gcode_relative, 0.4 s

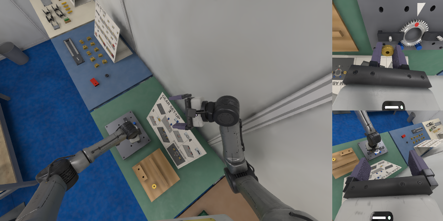R 391 -53 515, 22 85 -47, 85 6 52, 94. L 394 177 106, 0 0 -100, 95 33 -1, 29. Base. Camera 216 -4 989, 36 -3 -93, -8 -100 0

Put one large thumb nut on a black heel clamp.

T2 G91 G1 X32.7 Y20.7 Z6.6 A0.2 B-0.4 C25.3 S0.8
